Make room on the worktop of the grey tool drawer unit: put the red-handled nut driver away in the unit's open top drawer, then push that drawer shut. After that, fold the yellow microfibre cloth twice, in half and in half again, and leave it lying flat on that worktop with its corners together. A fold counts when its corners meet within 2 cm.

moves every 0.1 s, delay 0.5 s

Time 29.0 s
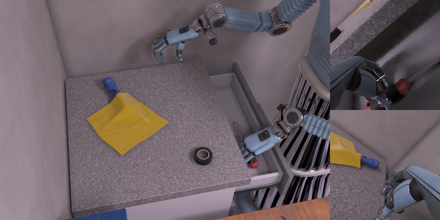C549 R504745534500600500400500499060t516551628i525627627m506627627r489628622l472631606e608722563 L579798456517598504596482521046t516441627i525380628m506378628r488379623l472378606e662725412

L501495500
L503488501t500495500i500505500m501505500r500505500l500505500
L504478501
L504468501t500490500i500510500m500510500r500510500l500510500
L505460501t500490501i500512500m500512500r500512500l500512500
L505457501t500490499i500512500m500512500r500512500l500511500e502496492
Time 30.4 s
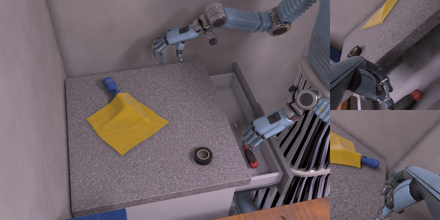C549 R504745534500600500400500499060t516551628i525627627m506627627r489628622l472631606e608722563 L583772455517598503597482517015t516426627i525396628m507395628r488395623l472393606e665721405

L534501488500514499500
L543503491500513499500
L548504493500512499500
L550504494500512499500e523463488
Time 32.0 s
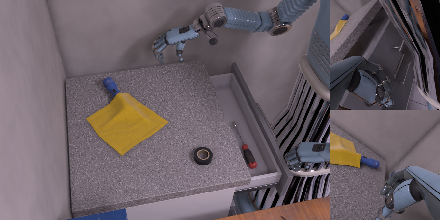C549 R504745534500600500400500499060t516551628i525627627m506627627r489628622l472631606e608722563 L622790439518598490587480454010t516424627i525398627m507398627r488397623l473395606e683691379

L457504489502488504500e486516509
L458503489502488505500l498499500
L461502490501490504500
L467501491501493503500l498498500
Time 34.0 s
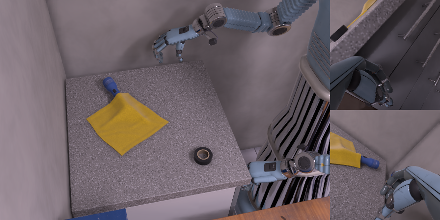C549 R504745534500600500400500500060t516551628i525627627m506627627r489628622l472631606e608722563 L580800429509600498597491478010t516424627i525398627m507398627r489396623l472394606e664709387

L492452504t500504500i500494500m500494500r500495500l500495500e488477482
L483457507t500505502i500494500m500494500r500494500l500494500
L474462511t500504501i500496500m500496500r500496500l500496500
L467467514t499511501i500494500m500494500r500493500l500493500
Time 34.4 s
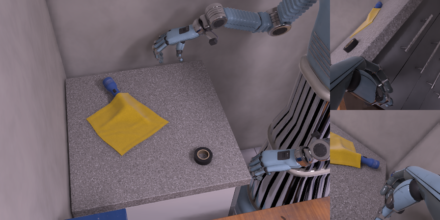C549 R504745534500600500400500499060t516551628i525627627m506627627r489628622l472631606e608722563 L587784431509600498597491478010t516424627i525398627m507398627r489397622l472394606e671700381

L462471517500500500500t500505500i500498500m500498500r500498500l500498500
L459479518500498501500t500509500i500494500m500494500r500494500l500494500
L456487517500497501500t501499498i500498500m500499500r500499500l500499500
L453495516500496501500t501502498i500494500m500495500r500495500l500495500
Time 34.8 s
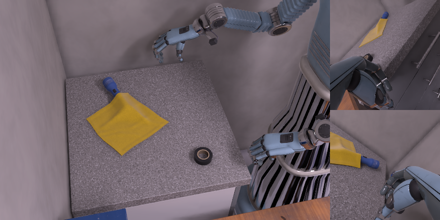C549 R504745534500600500400500499060t516551628i525627627m506627627r489628622l472631606e609722563 L583763432509600498597491478020t516429627i525392627m507392627r489392622l472389606e666690373

L452501515500495502500t500500499i500497500m500497500r500497500l500497500e457520522
L452503516500495502500t500504500i500495500m500494500r500495500l500495500
L452503516500495502500t500505500i500495500m500494500r500495500l500495500
L451503516500494503500
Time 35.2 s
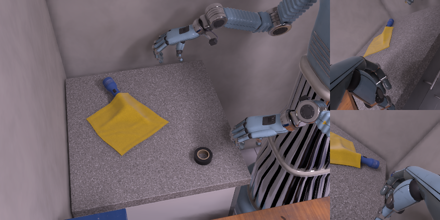C549 R504745534500600500400500500060t516551628i525627627m506627627r489628622l472631606e609722563 L567751439509600498597491480035t515438629i525387627m507387627r489386622l472384606e649695374

L451504515500494503500t500505500i500495500m500496500r500495500l500495500
L451504515500494503500i500497500l500497500
L451504515500494503500t500506500i500496500m500496500r500496500l500496500e465501531
L451503516500494503500
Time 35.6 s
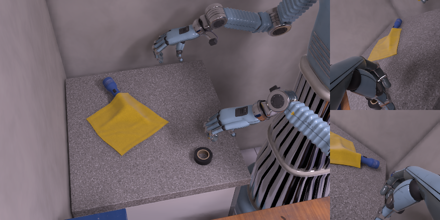C549 R504745534500600500400500500060t516551628i525627627m506627627r489628622l472631606e608722563 L546751446508600499599492486041t516440627i525382627m507382627r489381622l473379606e630704384

L451503516500494503500t500506500i500496500m500496500r500496500l500496500
L451504515500495503500t500504500
L452504514500495503500t500504500i500497500m500497500r500497500l500497500
L454504514500494503500t500502500
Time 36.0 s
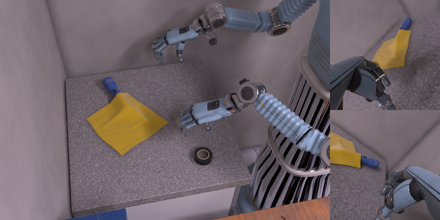C549 R504745534500600500400500500060t516551628i525627627m506627627r489628622l472631606e608722563 L524752453506600500600494495051t516444628i525376627m507376627r489375622l473373606e613708397

L458503512500495503500
L469502509500496503500
L480502505
L491502501
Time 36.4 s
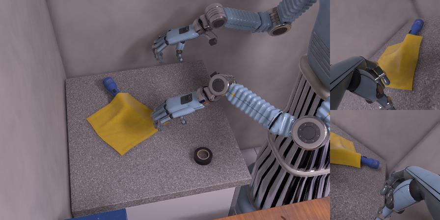C549 R504745534500600500400500500060t516551628i525627627m506627627r489628622l472631606e608722563 L503754461504600500600496503061t516449628i525372627m507372627r489371622l473369606e598706413

L497501499500499502500
L500501498
hold
hold
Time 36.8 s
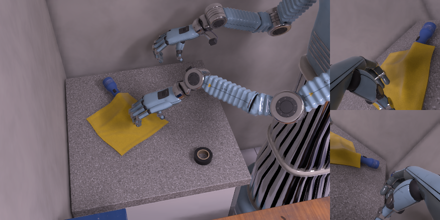C549 R504745534500600500400500500060t516551628i525627627m506627627r489628622l472631606e608722563 L485755467502600500599498510064t516451628i525371627m507371627r489370622l473367606e586699430

hold
L501504500
L500508500
L500514500
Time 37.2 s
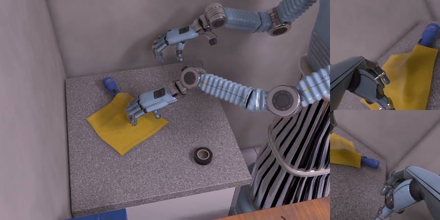C549 R504745534500600500400500499060t516551628i525627627m506627627r489628622l472631606e608722563 L482755467500600501599499511064t516451628i525371627m507371627r489370622l473367606e585698433

L500517500
L501515500
L501510499
L503505497
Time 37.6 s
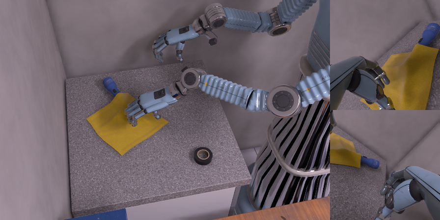C549 R504745534500600500400500499060t516551628i525627627m506627627r489628622l472631606e608722563 L482756467500600500599500511064t516451628i525371627m507371627r489370622l473367606e585698433

L505502493
L508501487e506505482
L512501481
L514501478
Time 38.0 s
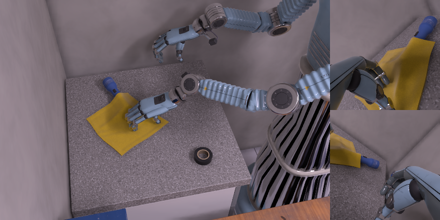C549 R504745534500600500400500499060t516551628i525627627m506627627r489628622l472631606e608722563 L482763467500600500599500511064t516451628i525371627m507371627r489370622l473367606e585699436

L515501477
L516501477m499501500
L517501478
L521501483500502499500
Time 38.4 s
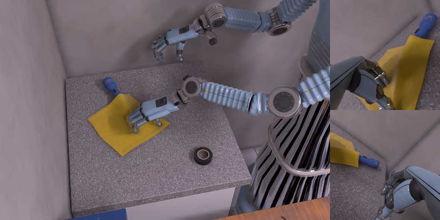C549 R504745534500600500400500499060t516551628i525627627m506627627r489628622l472631606e608722563 L484764465500600500599500511064t516451628i525371627m507370627r489370622l473367606e587701432

L525501491500503499500
L529501499500504499500
Rt500499500r500498500l500498500 L533501505500506499500t500501500e521507480
R501500496500498500500t500503500i500498500m500499500 L535501508500507500500e521506481
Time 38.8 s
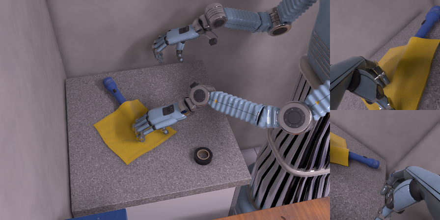C549 R504745534500600500400500499060t516551628i525627627m506627627r489628622l472631606e608722563 L490764455500600500599500511064t516451628i525371627m507370627r489370622l473367606e593705421

R502501492500496500500t500504500i500496500m500496500r500496500l500496500 L534501510500507500500m501500500
R503502486500492501500i500497500m500498500 L532501512500506499500
R504504480500489501500t500510500i500493500m500496500r500495500l500496500 L529502512500506499500
R504505477500487500500t500501500i500499500m500499500 L522502508500505499500
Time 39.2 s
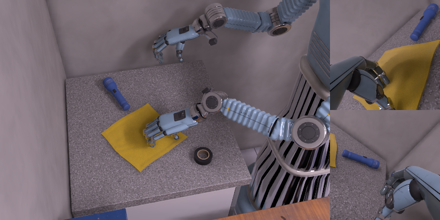C549 R504745534500600500400500499060t516551628i525627627m506627627r489628622l472631606e608722563 L500764451500600501600500507064t516451628i525371627m506371627r489370622l473367606e601708412

R505505475500486500500t500506500i500495500m500496500r500496500l500496500 L515501505500503499500r500504500l500505500
R504505474499486500500t500501499m500495500r500497500 L508496502t500497500i500502500m500501500r500506500l500506500
R505505474499486500500t500503500i500496500m500498500r500496500l500496500 L504491501t500494500i499505500m500502500
R505505475500486500500t500501499i500497500m500496500 L505485500500498499500t500486500i499510500m500505499
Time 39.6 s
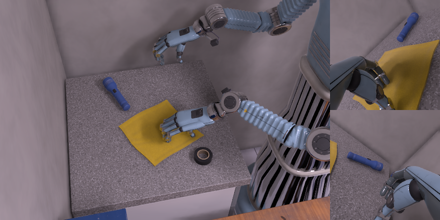C549 R505746530500600500400500493054t516554628i525624627m506625627r489625622l472627606e609722563 L514764455499600500600501498065t516452628i525371627m507371627r489370622l473367606e610711405

R505505475500486500500t500503500i500496500m500498500r500496500l500496500 L510482500500495499500t500484500i499511500m500507500r500503500l500503500
R505505475499486500500t500510499i499493499m500496499 L517484501500491500500t500497500i500504500m500504500r500505500l500504500e506505502
R504505475499486500500t500501500i500499500m500499500r500497500l500497500 L522488502500488500500t500498499i501505500m500511500r500505500l500510500
R504505476500487500500t500504499i500497500m500497500 L523492502500487500500t500498499i501505500m500505500r500505500l500505500
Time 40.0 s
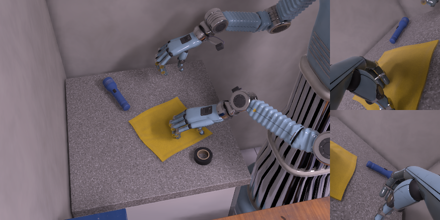C549 R507748520500600500404500472044t516560628i525619627m506621627r489620622l472623606e607721565 L521763458500600500600500493064t516451628i525371627m507371627r489373622l473371606e614712403

R504504478500488500500t500498500i501501501m500497501 L521495502500487500500t500498499m500505500r500505500l500504500
R503503484499491500500 L516496501500490499500i500501500r500505500l500502500
R502502490499494500500t500499500 L511497500499493499500t500495500i499503500m500503500
R501501495 Lt500498500i500501500
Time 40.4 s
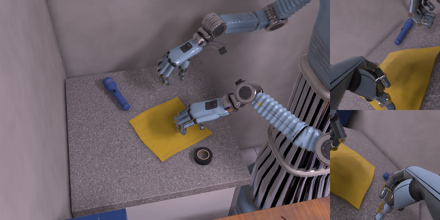C549 R509750508500600500412500452036t517563627i525614627m506617627r489616622l472619606e604719566 L525756458500600500600500500041t516437628i524382627m507377627r489378622l473375606e616713402

L502500501500499500500t500496500i500503500m500501500
Lt500501500i500499500m500501500
hold
L500500500i500499500
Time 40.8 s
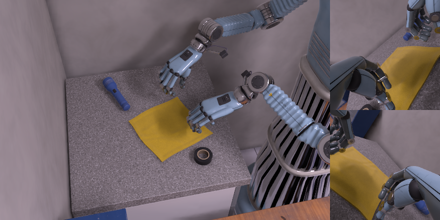C549 R510752499500600500422500438032t517565627i525613628m506614627r489614622l472617606e599717566 L534753458500600501598500518036t516437627i525386627m507384627r489384622l473382606e621718407

R500503500500499500500 L500503500
R500507499500498500500 L501507500500499500500
R499512499500496500500 L502512501
R499516499500495500500 L502516502500498500500
R499518499500495500500 L501518502500498500500
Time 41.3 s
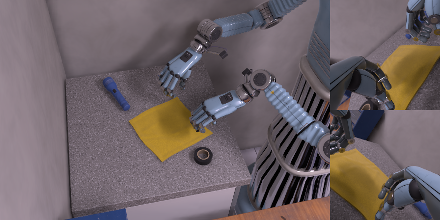C549 R510753498500600500423500436032t516565627i525613628m506614628r489614622l472617606e599717566 L535753459500600500598500522032t516434627i525387627m507386627r489386622l473383606e621719408

R499517499500495500500 L502517501500498500500e503502504
R499513499500496501500 L502513500500498500500
R500508500500497501500 L501508500
R501504500 L500504500
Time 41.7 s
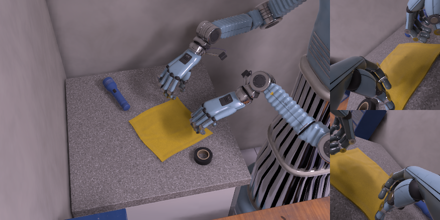C549 R510756498500600500425500433032t516565627i525613628m506614628r489614622l472617606e598716566 L536756459500600500597500522032t516435627i525387627m507386627r489386622l473383606e622719409

hold
hold
Rt500504500i500495500m500495500r500495500l500495500 Lt500497499i500504500m500505500r500505500l500505500
hold
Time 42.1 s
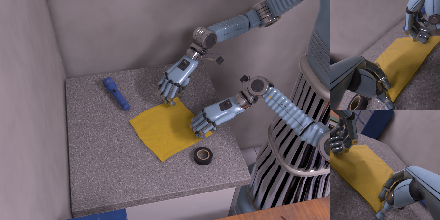C549 R509763497500600500431500428032t516565627i525613628m506614628r489614622l472617606e597716566 L536763459501600500597499526032t516435627i525387627m507386627r489386622l473383606e624721411

Lt500496500
Rt500504501i500499500m500500499r500495500l500495500 Lt500498500m500500501r500505500l499506500
Rt500506500i499498499m500500499r500495500l500495500 Lt500497499i500503500m500501500r500505500
Lt500495499i500504500m500502500r500505500l500505500
Rt500504499m500499500
